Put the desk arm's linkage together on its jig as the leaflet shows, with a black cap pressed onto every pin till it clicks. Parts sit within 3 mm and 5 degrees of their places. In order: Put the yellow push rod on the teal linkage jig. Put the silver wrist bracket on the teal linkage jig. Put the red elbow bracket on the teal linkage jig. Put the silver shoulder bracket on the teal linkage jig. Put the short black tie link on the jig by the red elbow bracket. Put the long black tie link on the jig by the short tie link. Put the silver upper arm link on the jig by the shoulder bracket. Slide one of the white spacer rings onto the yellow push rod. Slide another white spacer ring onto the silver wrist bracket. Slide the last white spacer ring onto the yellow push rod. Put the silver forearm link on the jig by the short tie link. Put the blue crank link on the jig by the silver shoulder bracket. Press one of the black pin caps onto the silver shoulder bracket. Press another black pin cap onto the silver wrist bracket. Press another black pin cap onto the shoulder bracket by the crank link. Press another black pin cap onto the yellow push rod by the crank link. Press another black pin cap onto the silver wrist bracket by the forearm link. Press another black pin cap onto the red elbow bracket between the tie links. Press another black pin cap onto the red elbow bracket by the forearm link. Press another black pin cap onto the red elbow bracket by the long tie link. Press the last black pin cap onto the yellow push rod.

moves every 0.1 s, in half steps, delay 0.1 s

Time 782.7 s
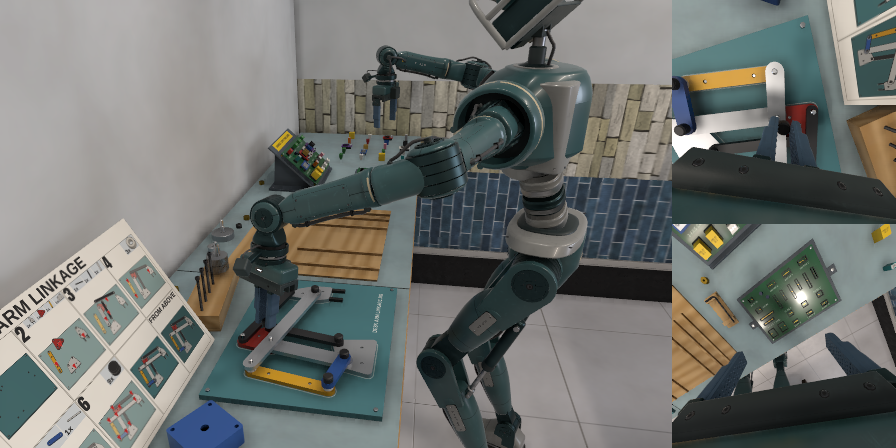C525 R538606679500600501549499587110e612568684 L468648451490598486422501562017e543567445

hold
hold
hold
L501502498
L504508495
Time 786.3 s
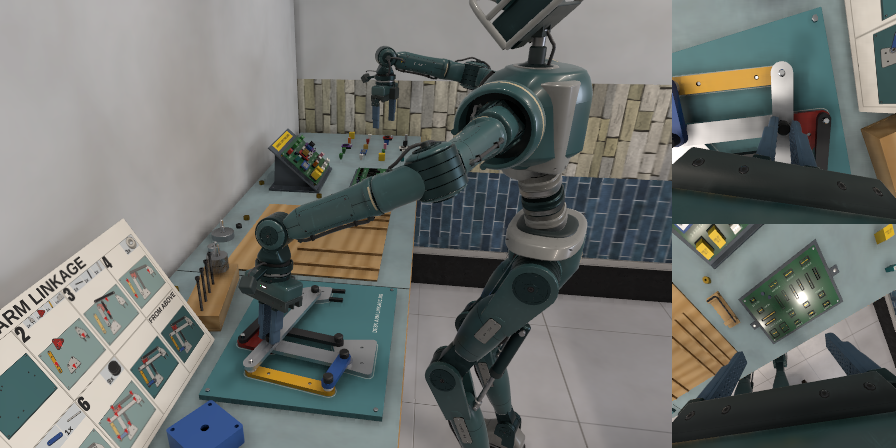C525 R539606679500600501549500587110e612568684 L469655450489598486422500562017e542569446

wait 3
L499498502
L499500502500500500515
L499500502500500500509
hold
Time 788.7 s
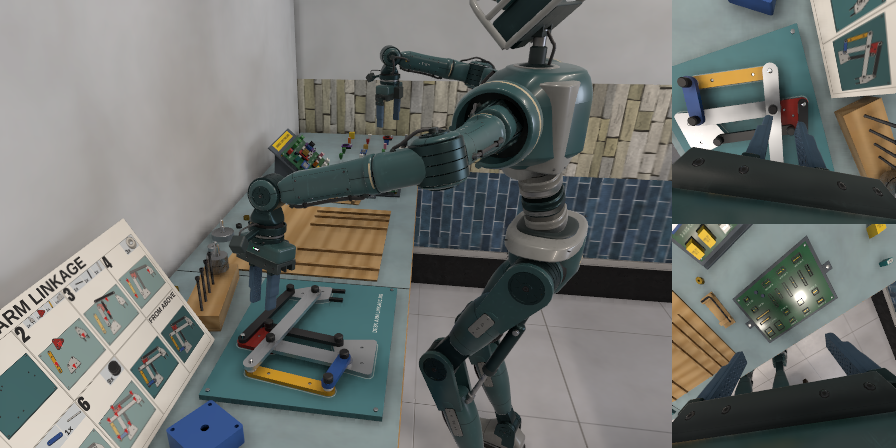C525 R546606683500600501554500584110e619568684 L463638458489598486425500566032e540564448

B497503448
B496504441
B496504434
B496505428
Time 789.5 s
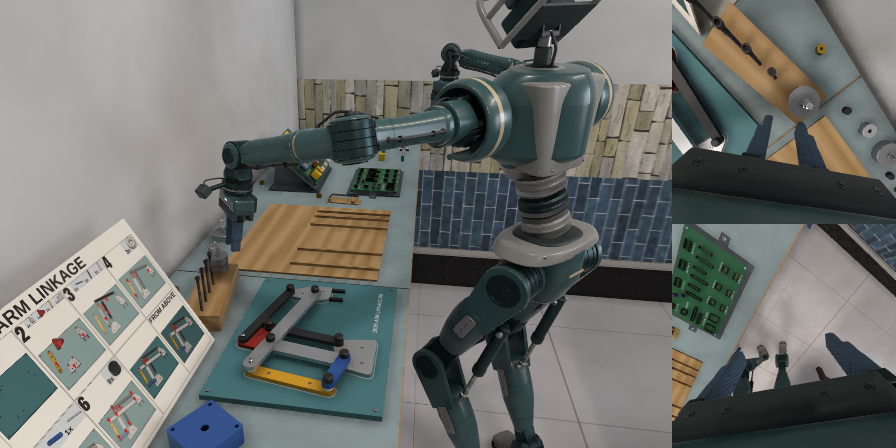C525 R603606698500600501583500556110e671568669 L438638525484598492458501591032e505564485

B495505422
B496505425
B496505430
B496504437
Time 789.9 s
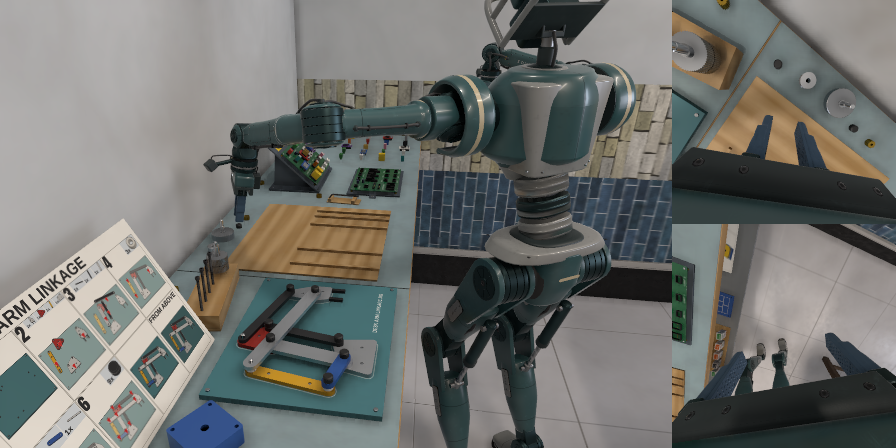C525 R636606696500600501593500536110e696568653 L436638564483598496479501598032e492564510

B497504444
B497503452
B498502462
B498501473
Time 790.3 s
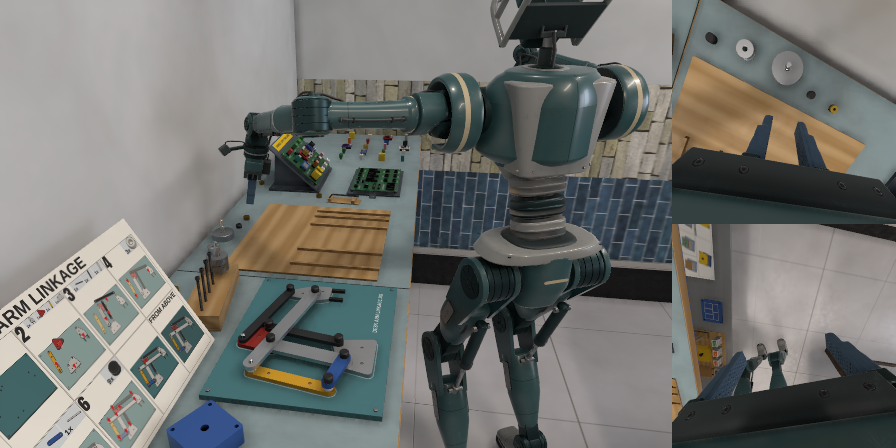C525 R657606691500600501598500521110e710568639 L440638590482598498494501600032e487564528

B499501483
hold
hold
L497502500 B500500500
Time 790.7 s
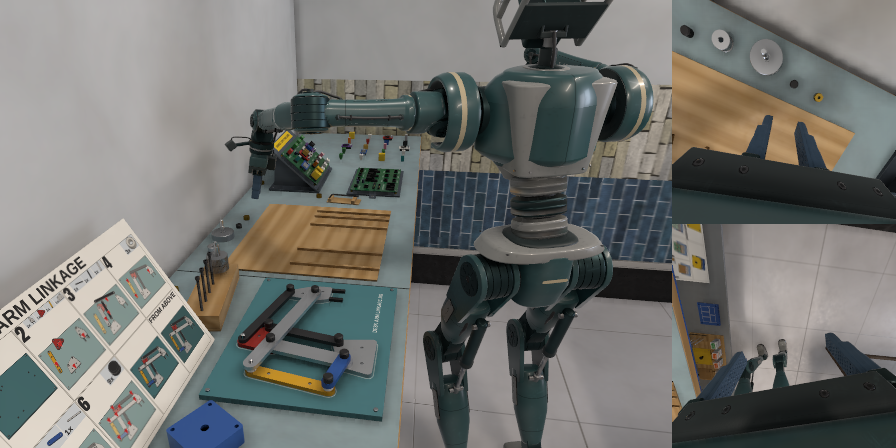C525 R661606690500600501598500519110e712568636 L441638595482598499497501600032e487564532

L492512501501494498500
L483524502500488497500
L470540502499482494500
L458552503499476494500
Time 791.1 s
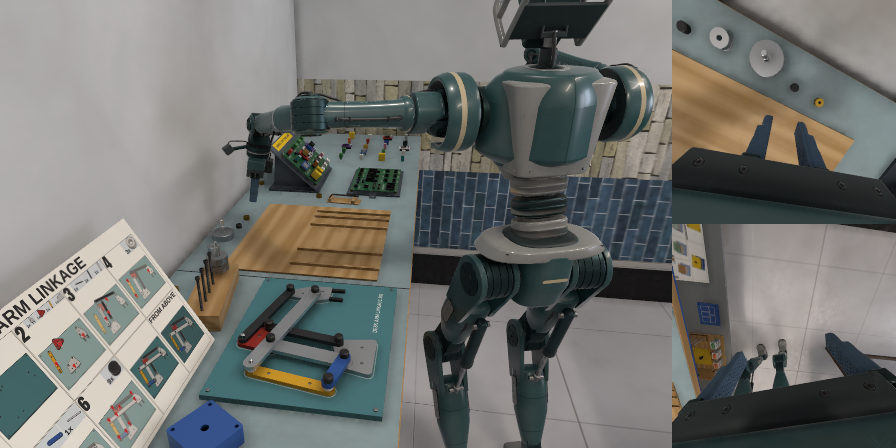C525 R662606689500600501598500518110e712568636 L438643595485599498489501599032e486568536

L452558503501472493500
L454558505502472494500
L461552505501476496500
L470542502501482496500
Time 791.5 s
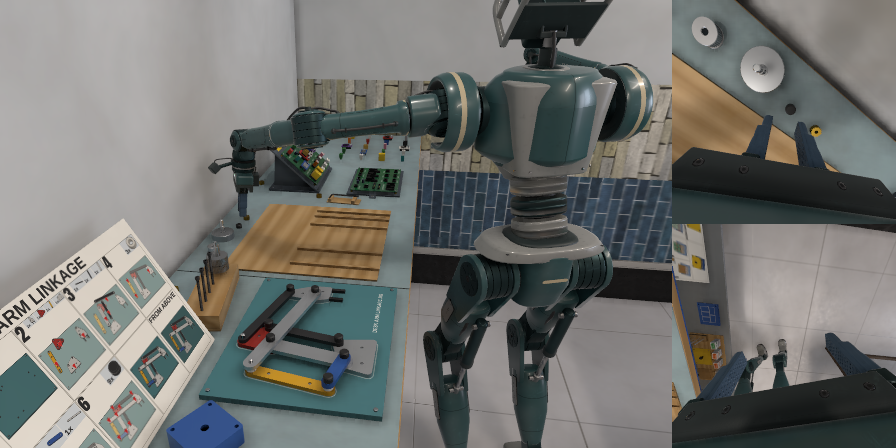C525 R661606689500600501598500518110e712568636 L427656596491599495468502595032e486579549

L484524501501490498500
hold
hold
hold
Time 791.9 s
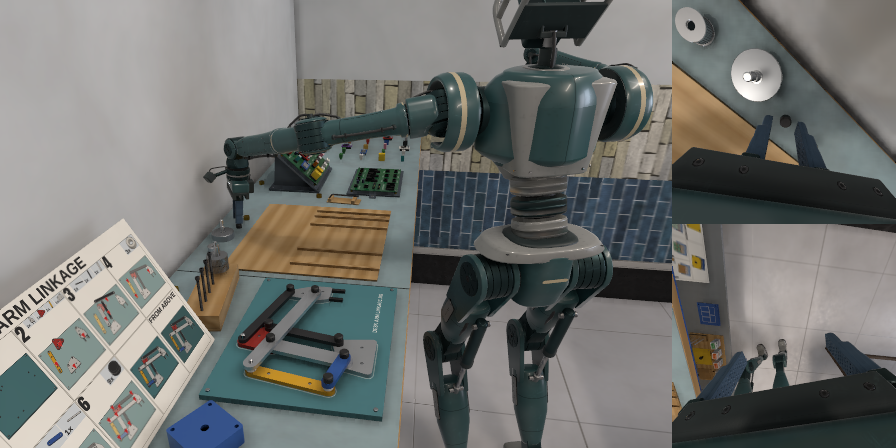C525 R662606689500600501598500518110e712568636 L426658596491600496466501594032e487582553

hold
hold
L499512502
L499522504
L499528504503498500500
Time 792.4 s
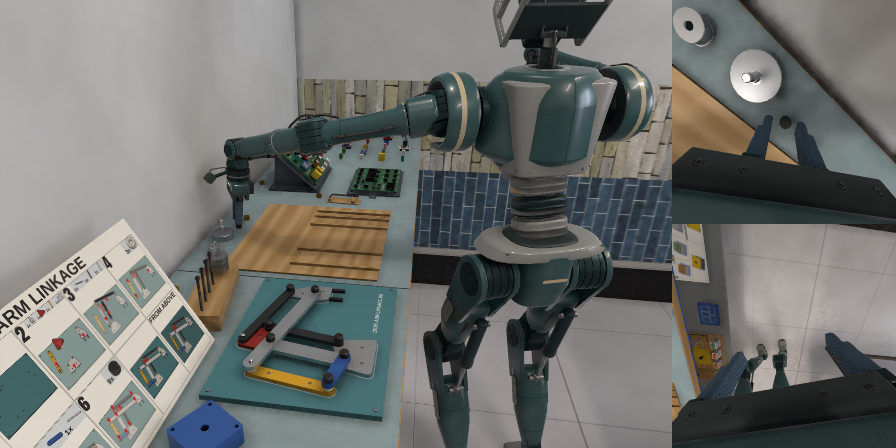C525 R662606689500600501598500518110e712568636 L426661597491600495466501594032e487584554

L499524504503498500477
L499514502
L499506502
L500502500
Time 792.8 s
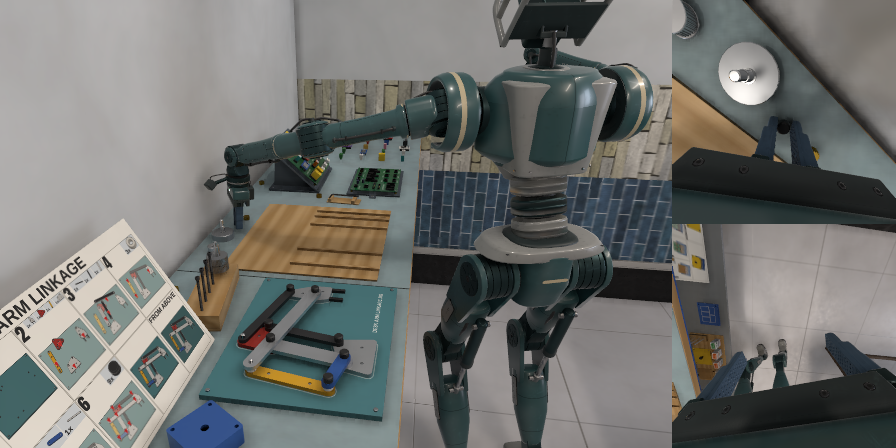C525 R662606689500600501598500518110e712568636 L426664597492600497465500594018e488586556

hold
hold
L501478498
L503456492
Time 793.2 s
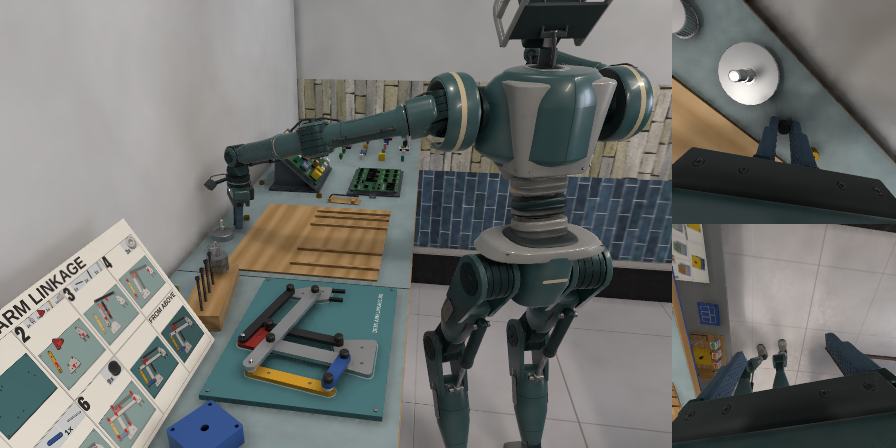C525 R661606689500600501598500518110e712568636 L426663597492600497465500594017e487585555

L509446472500494500500
L521454450500486500500
L531468428500478500500
L536480414500476500500
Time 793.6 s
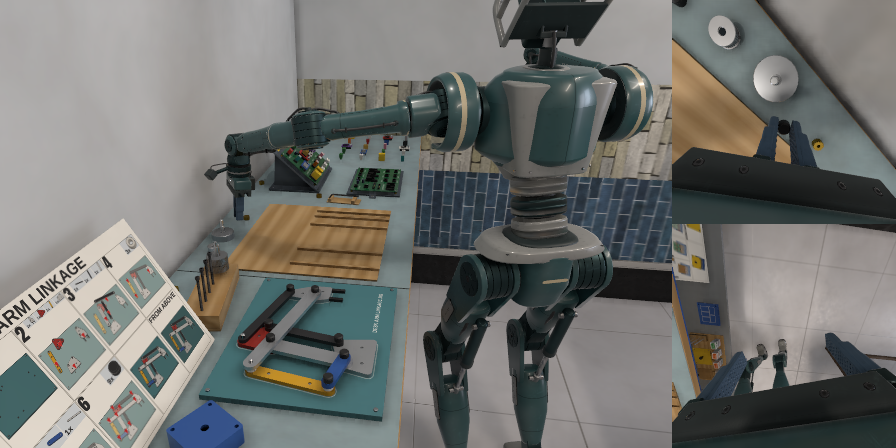C525 R662606689500600501598500518110e712568636 L430653587491600496456500590017e486573540

L537490403501474498500
L538496398500472497500
L536498394500470497500e522432446
L535500393500470497500
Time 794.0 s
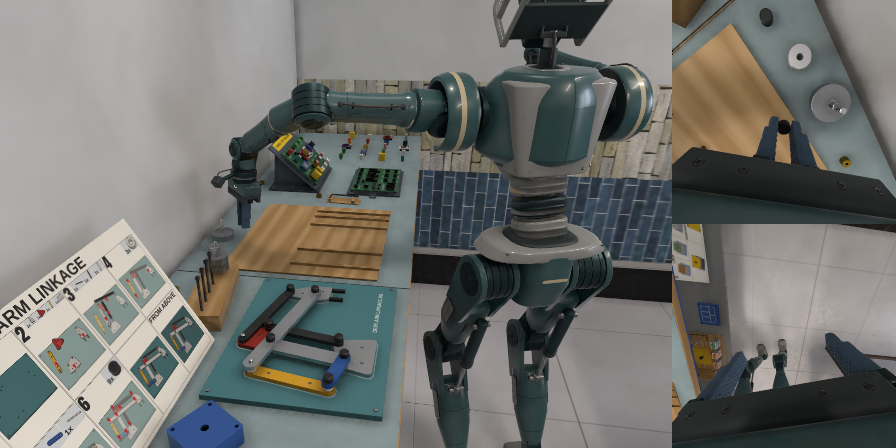C525 R662606689500600501598500518110e712568636 L438652565493600494439500579017e489556526

L532500393500470500500
L532500393500470500500
L530500392500470500500
L528500392500472500500
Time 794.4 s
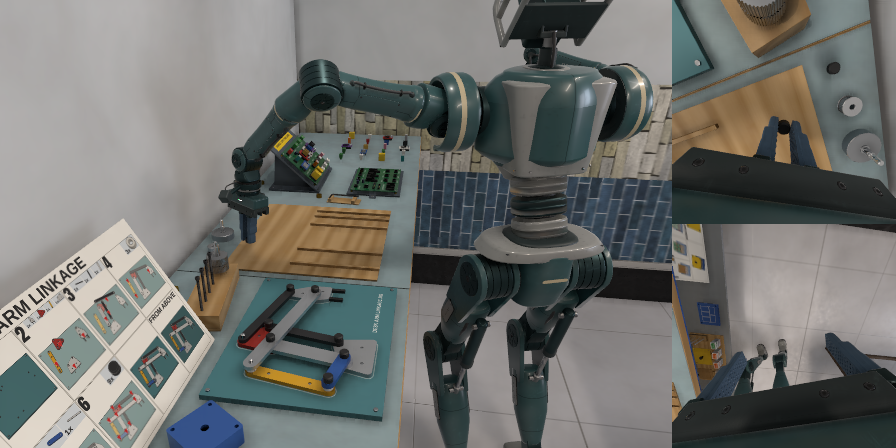C525 R662606689500600501598500518110e712568636 L444652542494600493423500563017e495545518

L525498393498472499500
L523498392500470497500
L523500392501470498500
L520500392500472500500e527496458
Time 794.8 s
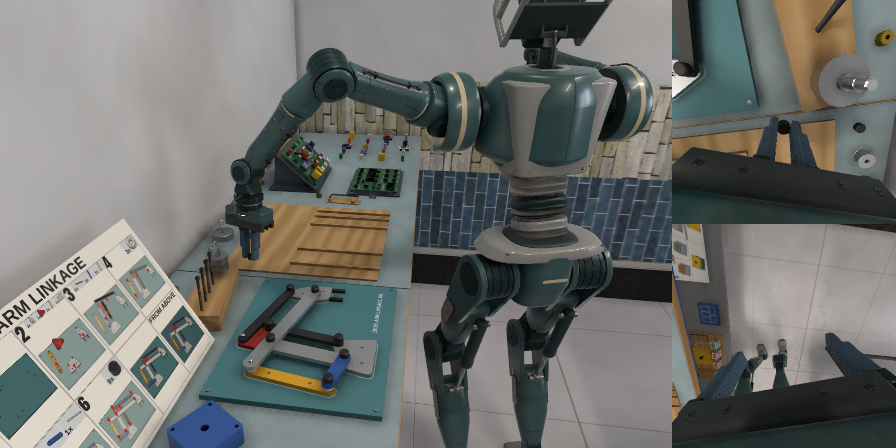C525 R662606689500600501598500518110e712568636 L449652519497600492411501545017e500540510

L519500391498472499500
L517500389500470500500
L514500390500470500500
L514500390500472500500
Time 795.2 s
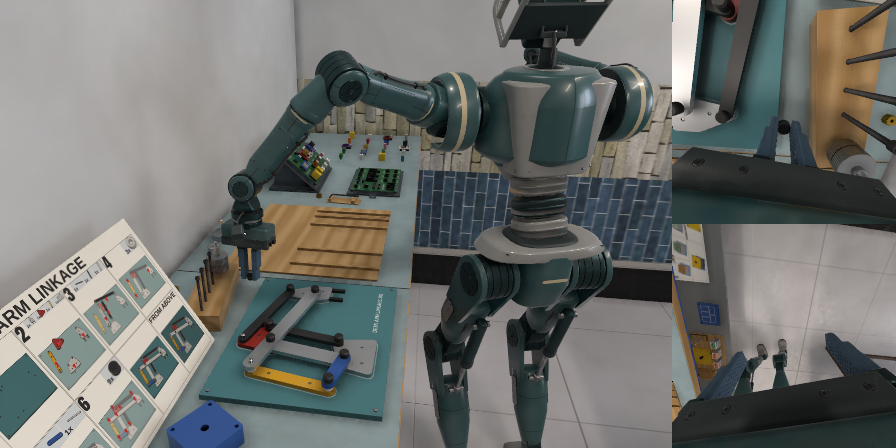C525 R662606689500600501598500518110e712568636 L453652495499600492403501524017e505542501

L512500390500472500500
L510500389500472500500
L509500391498472499500
L507500396498472499500
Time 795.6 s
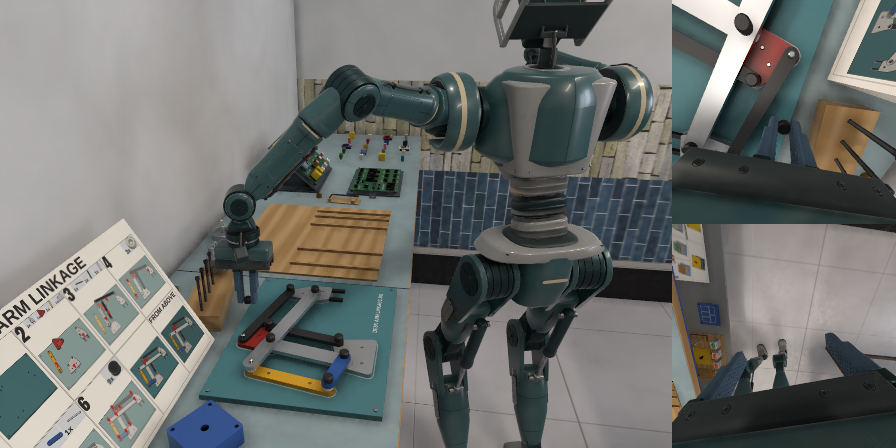C525 R662606689500600501598500518110e712568636 L455652471501600492400501504017e510549493

L504500420500478500500
L503500444500486500500
L502500461498490499500
L501500473498492499500e505524491
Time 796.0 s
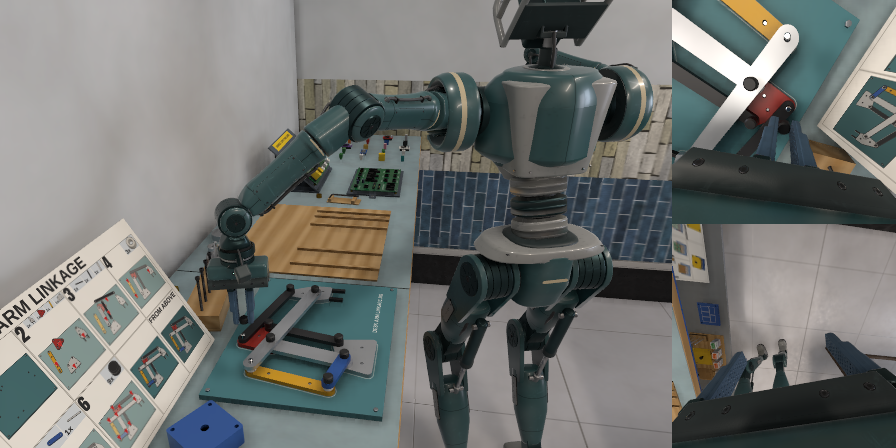C525 R662606689500600501598500518110e712568636 L455652458502600492400502491017e511556490

L499500484
hold
L500498500499500502500
hold
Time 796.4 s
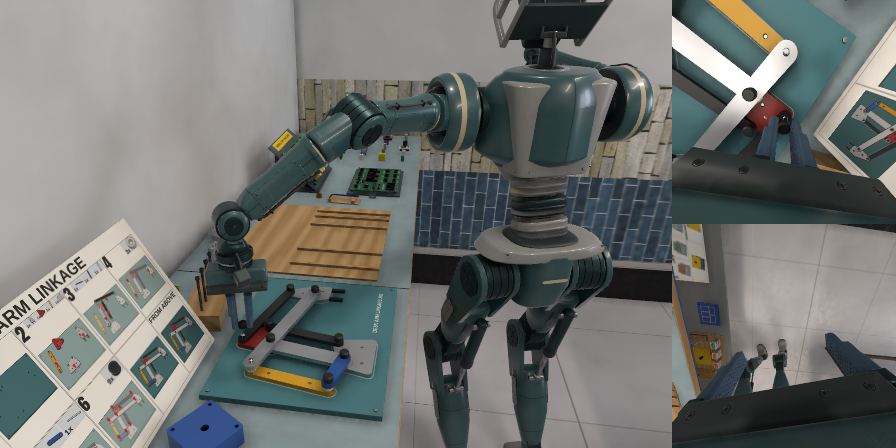C525 R662606689500600501598500518110e712568636 L455652456502600492401502489017e512558489

L500500500
hold
L498506499
L500510497
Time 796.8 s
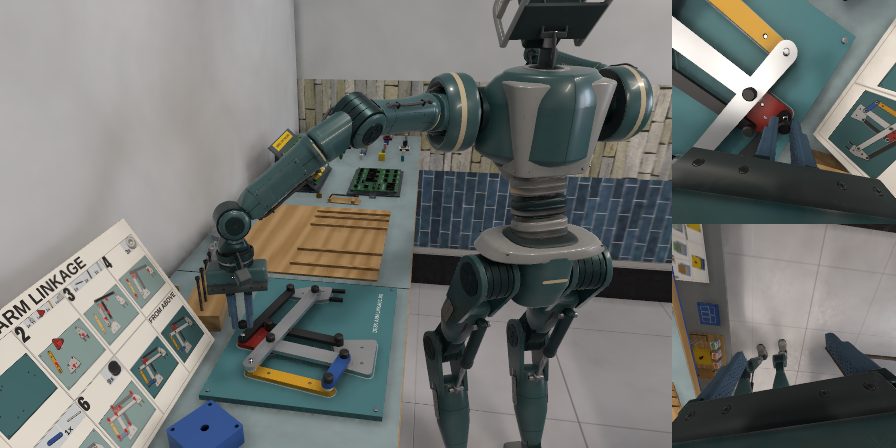C525 R662606689500600501598500518110e712568636 L455652456502600491401501489017e512559489

L498512496499500502500e503516492
L499512494e507516491
L500514497e508516493
L500516500e502516497
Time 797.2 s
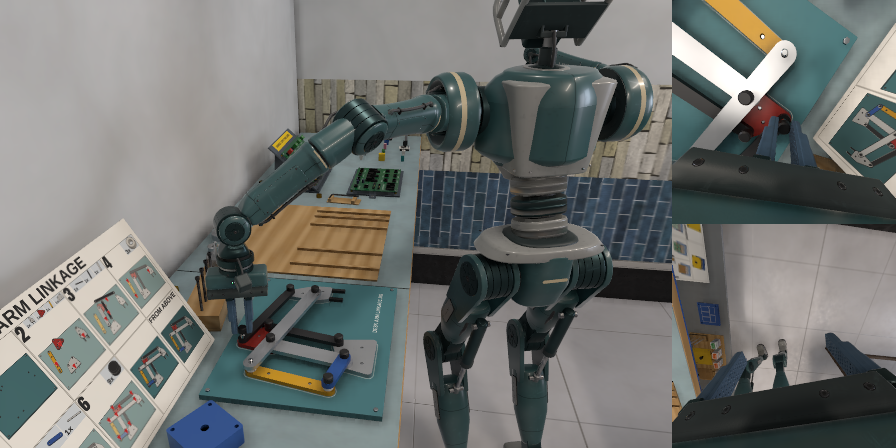C525 R662606689500600501598500518110e712568636 L455655455501600491401500489017e513562488

L500514500e500516497
L502510501e502514494
L502506501
hold
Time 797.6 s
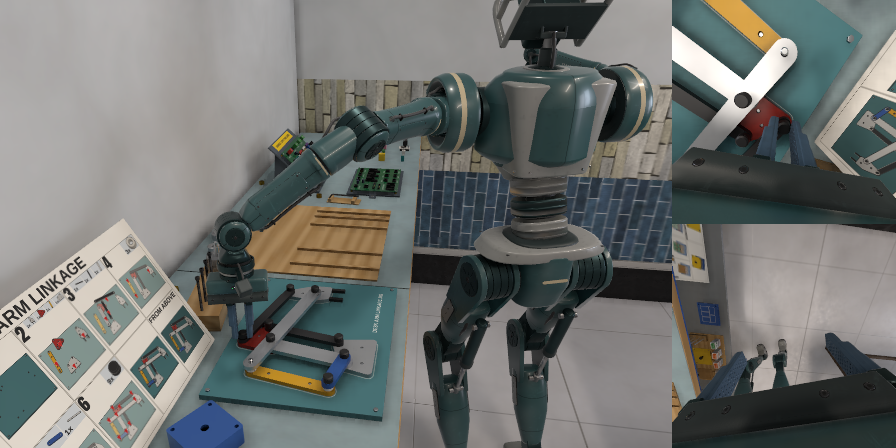C525 R662606689500600501598500518110e712568636 L455657455501600491401500489017e514564487

hold
hold
L502512501
L502518501
L502518501
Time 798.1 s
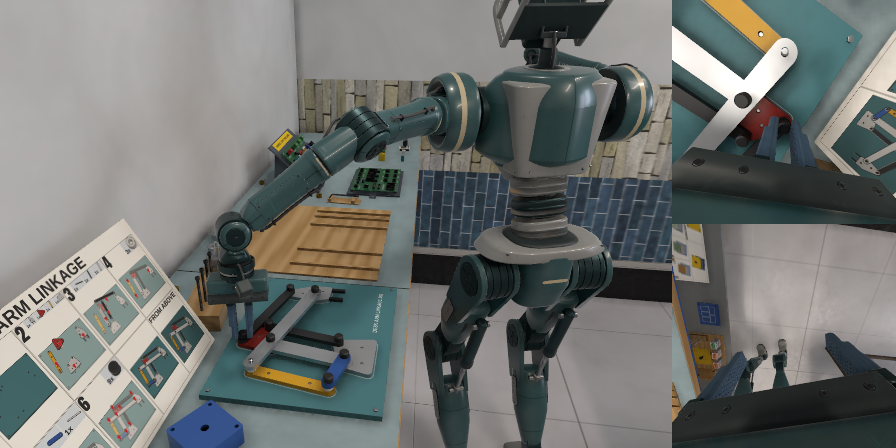C525 R662606690500600501598500518110e712568636 L455657455501600491401500489017e513565487

L500514503e500514497
L500506503e506508495
L500498503e506500495
L500496503e505498496
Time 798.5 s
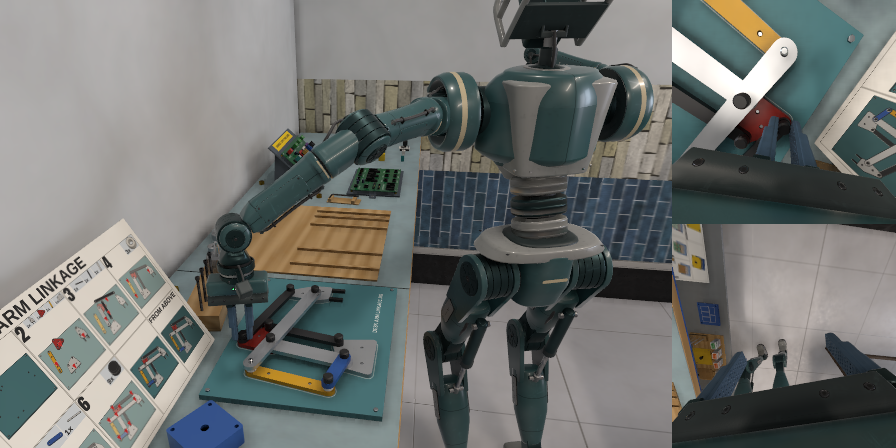C525 R662606689500600501598500518110e712568636 L455657455501600491401500489017e514566486

L500494503
hold
hold
L502496501
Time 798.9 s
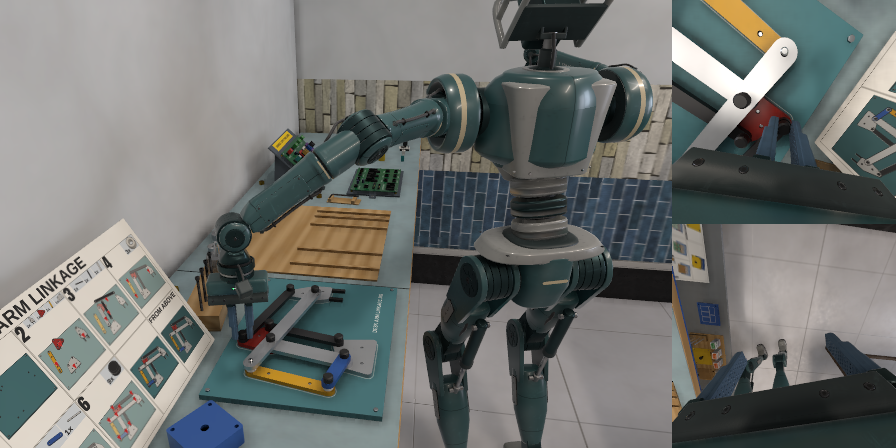C525 R661606689500600501598500518110e712569636 L455657455501600491401500489017e515565486

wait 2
L500498503
L500500503501500498514
L500500503501500498509
hold
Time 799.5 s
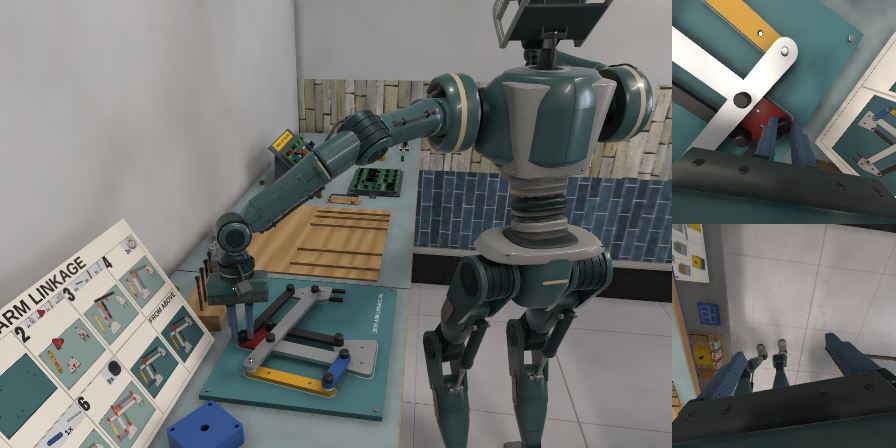C525 R662606689500600501598500518110e712568636 L455657455501600491401501489026e515566486

hold
L500496500
L502478507
L507458518500504500506
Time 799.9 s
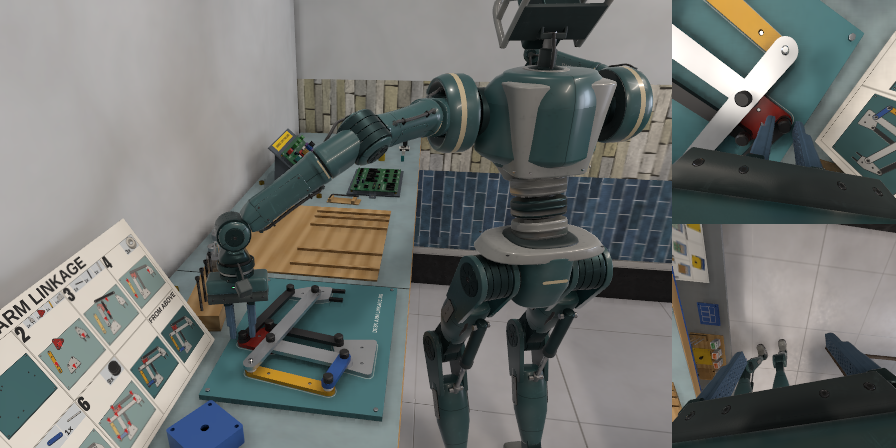C525 R661606689500600501598500518110e712569636 L455655456502600491401501489026e515564486

L515460539500510500500
L522472563500516500500
L523484581500522500500
L522490590500524500500
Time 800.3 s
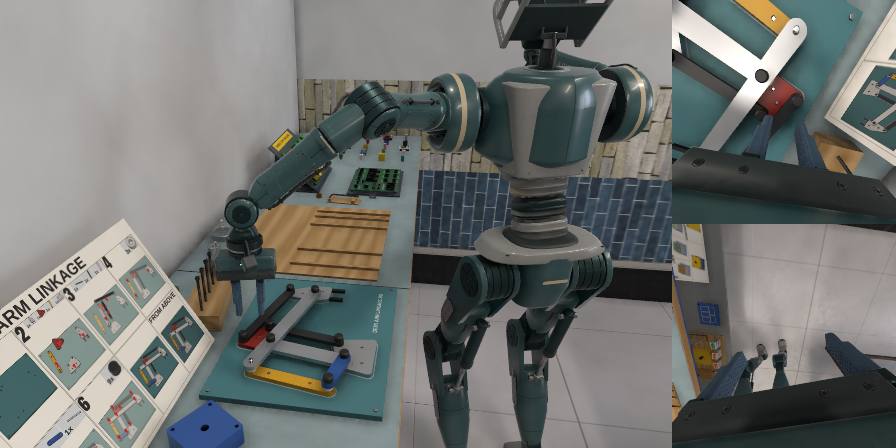C525 R662606689500600501598500518110e712569636 L459649468500600491400501501032e519549486

L518494597500526500500
L512498603500528500500
L504500606501530498500
L492500608500532497500e474484528
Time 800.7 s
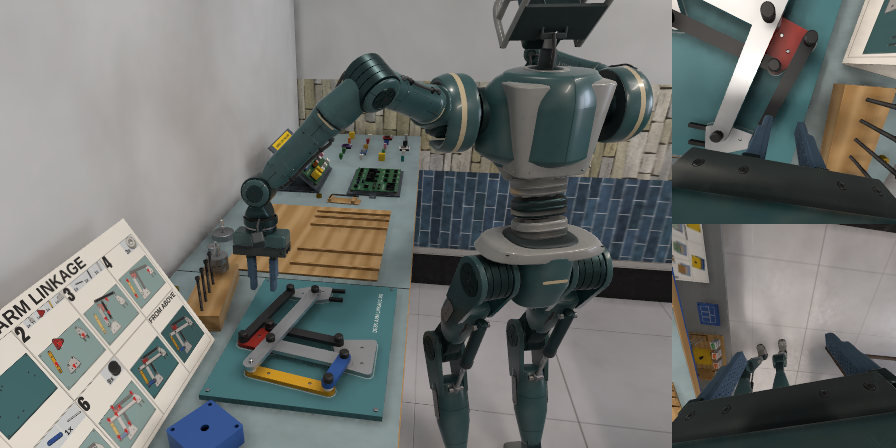C525 R662606689500600501598500518110e712568636 L462648489499600491402501521032e517540492

L481500607498534499500e467494530
L469500602500536500500e462502533
L455500597501536498500
L445500591501534498500
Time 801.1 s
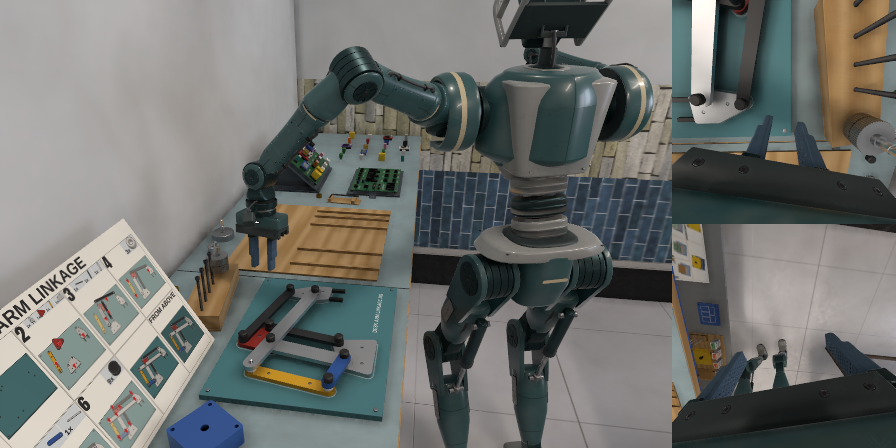C525 R662606689500600501598500518110e712568636 L456648512497600491411502546032e509540499

L432502584500534500500
L426500577500532500500
L420500567500530500500
L416504559502528501500
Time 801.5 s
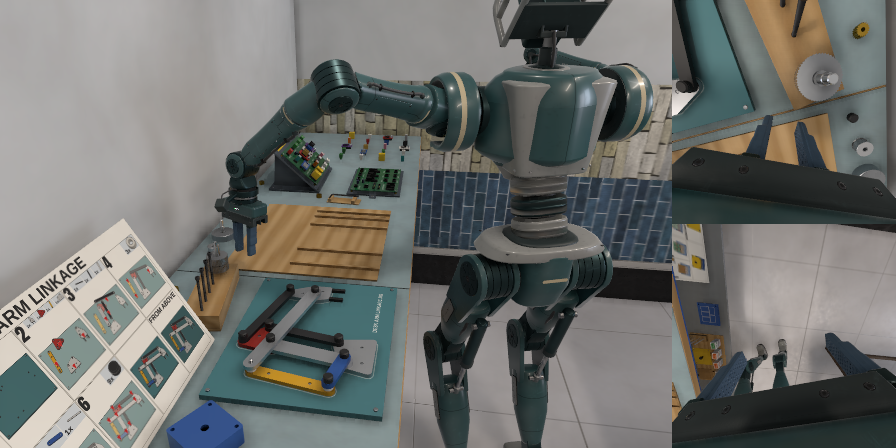C525 R662606689500600501598500518110e712568636 L439648530495600492426502568032e499548508

L414508550502526501500
L416512544500524500500
L422520536500522500500
L431530527500518500500
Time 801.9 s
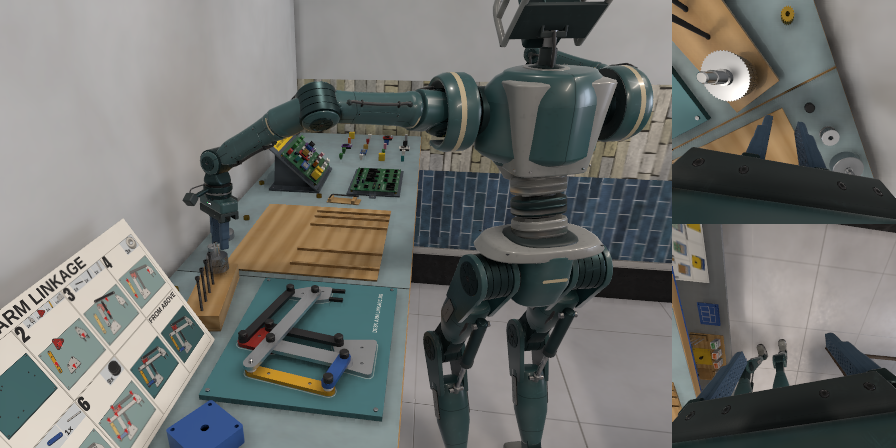C525 R662606689500600501598500518110e712568636 L423651538495600493438502578032e490561521

L454542517499512502500
L478548508
L493532499
hold
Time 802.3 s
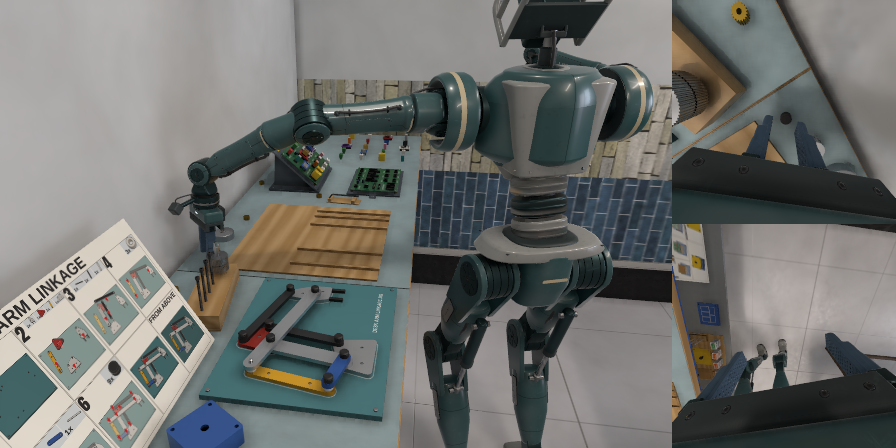C525 R662606689500600501598500518110e712568636 L417659541494600493442503582032e486570533

L500500497502500501500
hold
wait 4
L498500499
hold
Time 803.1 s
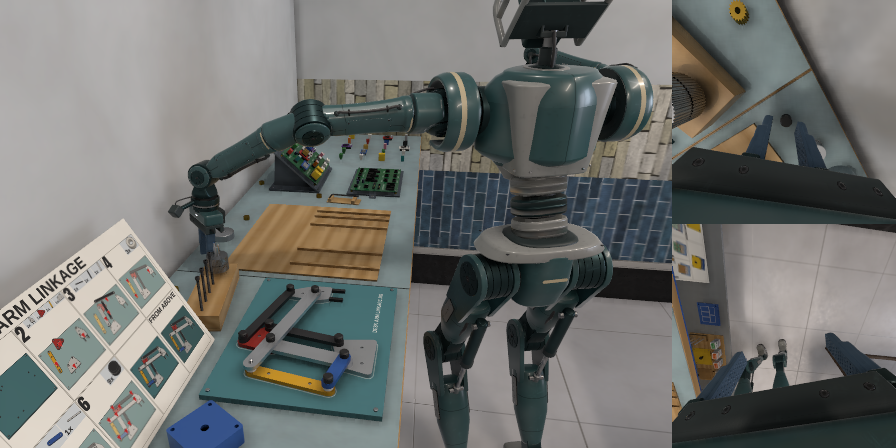C525 R662606689500600501598500518110e712568636 L417659541494600493442502582032e486570533

hold
hold
L499510502
L498520503502500501500
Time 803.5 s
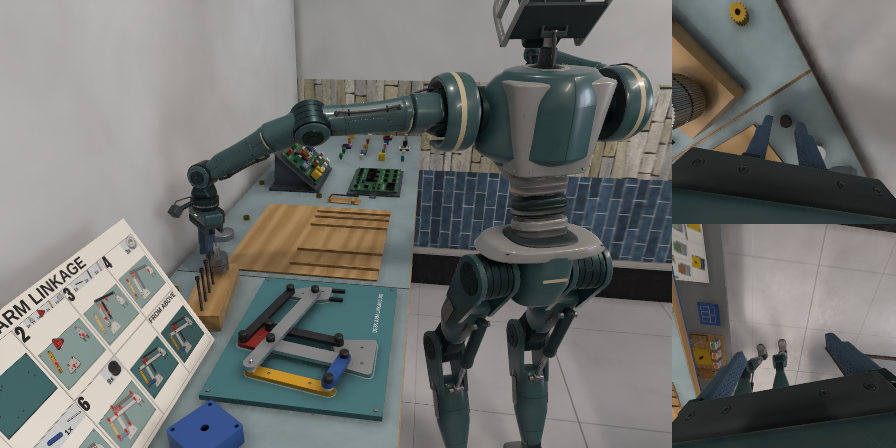C525 R662606689500600501598500518110e712568636 L416660541494600493442502582032e486571534

L496524502
L494520501500500503477
L496514502
L500506500
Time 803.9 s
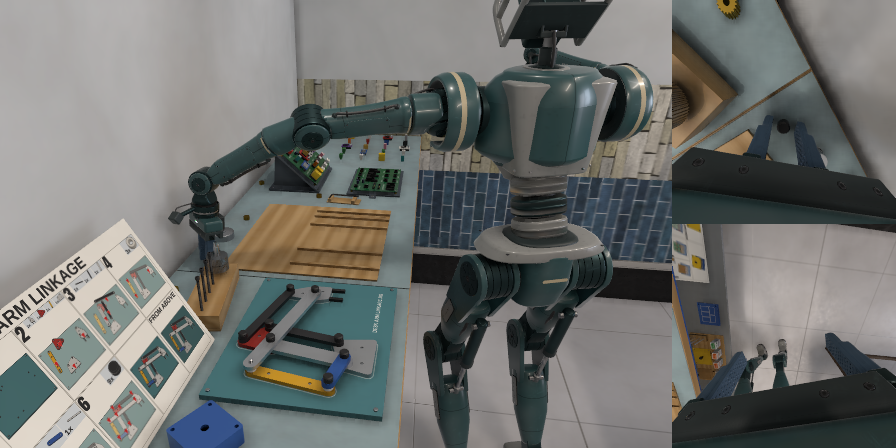C525 R662606689500600501598500518110e712568636 L416664541492600494442500582022e486573537

hold
hold
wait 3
L500482500
L507464498501498498500
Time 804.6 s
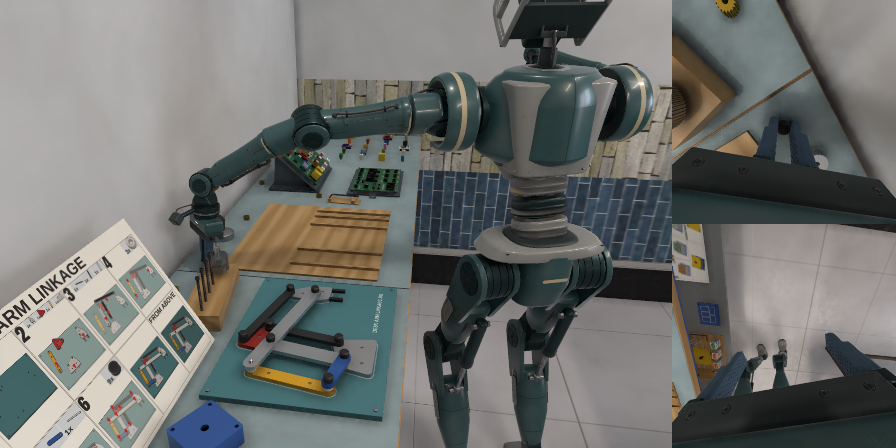C525 R662606689500600501598500518110e712568636 L416664541492599494442501582017e486572536

L528456496
L548460497
L564462499500500500500e529444416
L577464499e534446423
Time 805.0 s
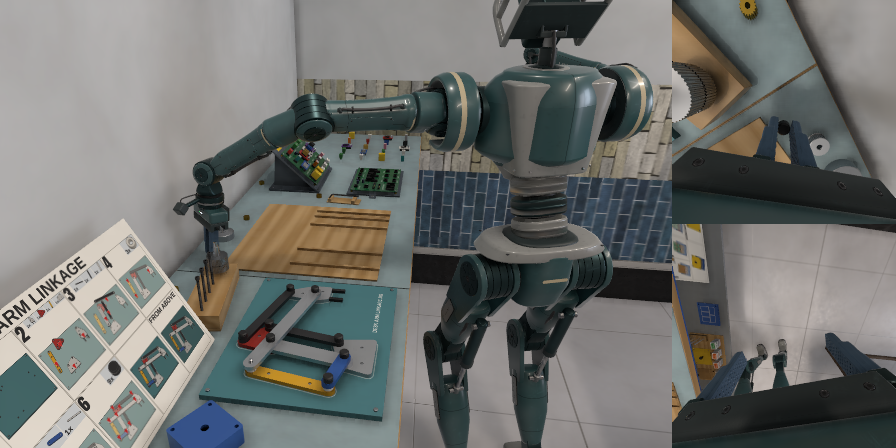C525 R662606689500600501598500518110e712568636 L423655540492600494442500581017e490561520

L584466499e535446436
L582468498498498499500e536450447
L570476498e529462462
L550484498500500497500e521474476
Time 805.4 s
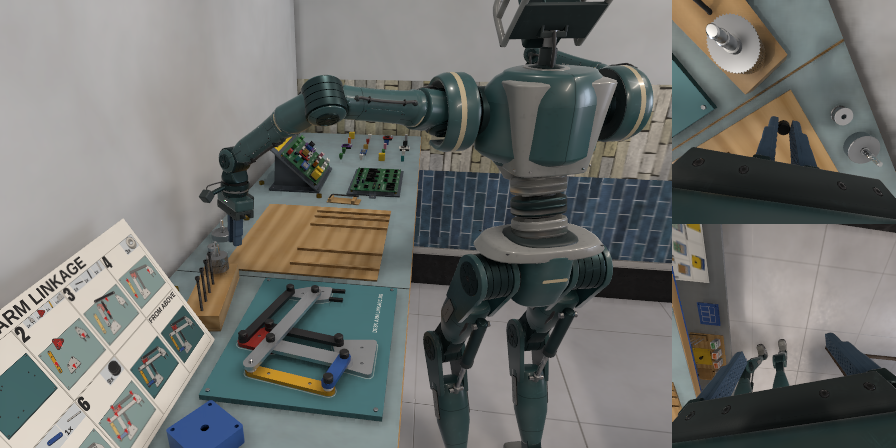C525 R662606689500600501598500518110e712568636 L440648540492599494441500581017e498550508

L527492498e510486490
hold
hold
hold
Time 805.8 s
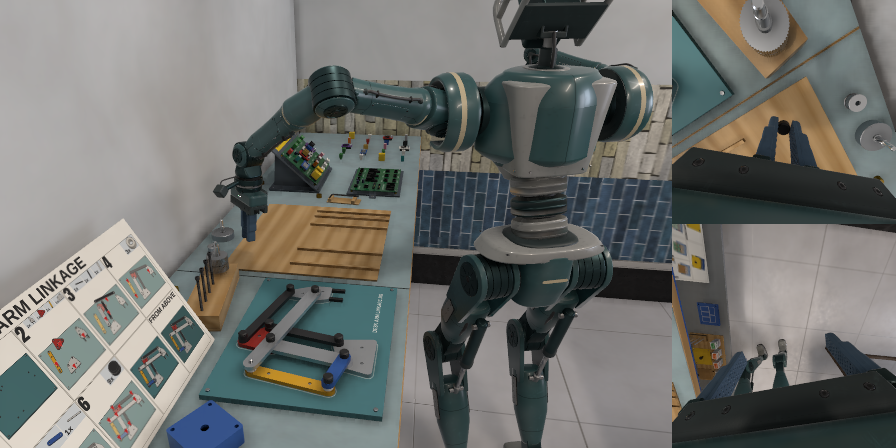C525 R662606689500600501598500518110e712568636 L445646540493600494441501581017e499548507

hold
B500500501
B499501508
B498502520
B496502535
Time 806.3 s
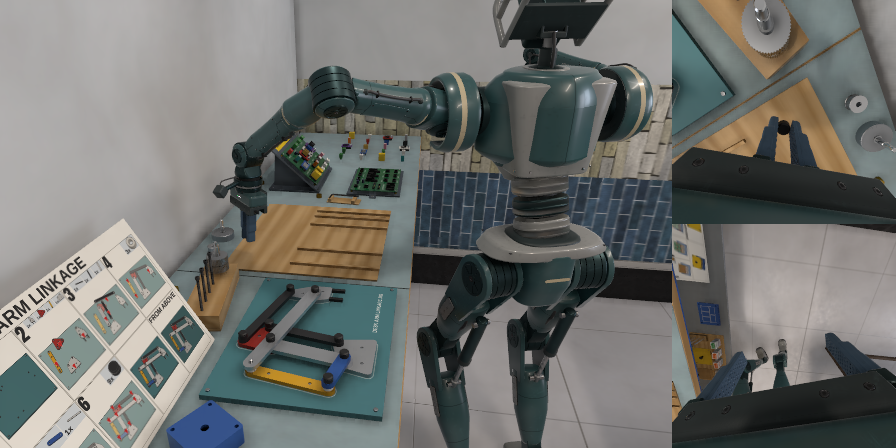C525 R659606690500600501598500520110e710568638 L445646537493600494440501580017e500548503

B494503548
L500500500 B493504559
B492505567
B491505572
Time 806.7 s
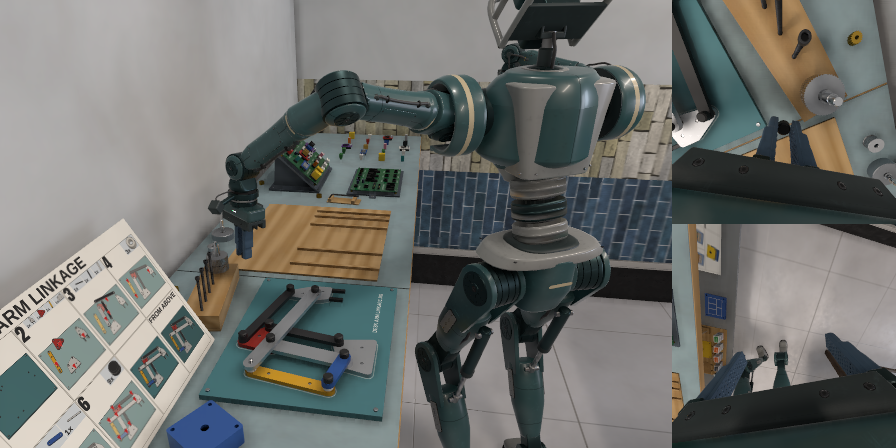C525 R636606691500600501594500535110e692568649 L447646507494600493428501570017e508548480

B491505574
B491505572
B492504568
B493504561
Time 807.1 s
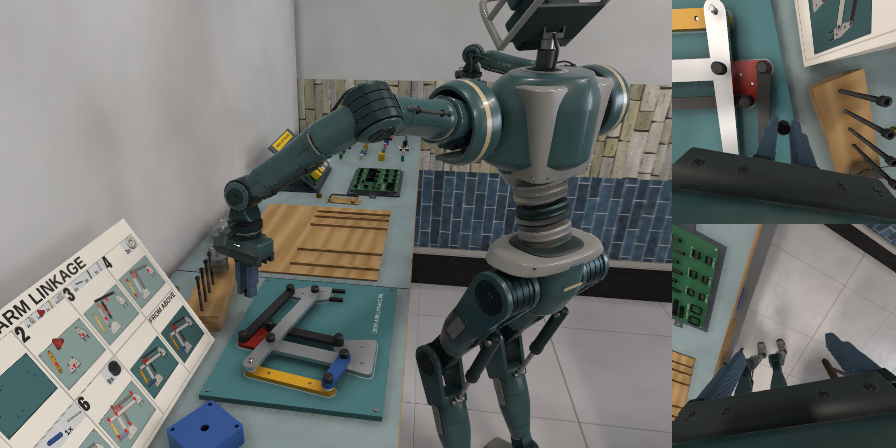C525 R603606686500600501584500554110e667568657 L458646466496600492415501553017e523548453

B494504551
B496503538
B497501524
B499500510
